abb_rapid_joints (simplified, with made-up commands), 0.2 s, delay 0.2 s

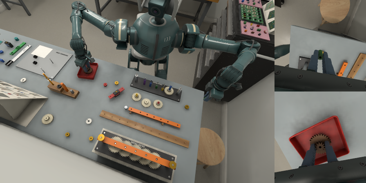R joints 74 124 -72 137 -81 86 -58, 195 -442 34, -1 0 -100, 95 -30 -1, 26. L joints 119 58 -102 104 -72 99 -62, 431 285 139, 0 0 -100, 96 -29 0, 13. Torso joints 255. Base. Camera 791 -119 785, -50 3 -86, -3 100 5
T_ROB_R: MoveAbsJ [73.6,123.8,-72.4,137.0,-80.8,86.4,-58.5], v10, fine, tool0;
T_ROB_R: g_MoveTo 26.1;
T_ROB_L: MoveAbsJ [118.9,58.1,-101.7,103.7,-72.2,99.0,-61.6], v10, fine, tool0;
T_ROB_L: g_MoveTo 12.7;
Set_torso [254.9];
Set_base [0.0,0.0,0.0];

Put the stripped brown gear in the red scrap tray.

T_ROB_R: MoveAbsJ [73.1,124.1,-74.2,137.6,-82.6,84.3,-58.3], v40, fine, tool0;
T_ROB_R: g_MoveTo 46.1;
T_ROB_L: g_MoveTo 0.3;
Set_base [-0.1,-0.1,0.0];
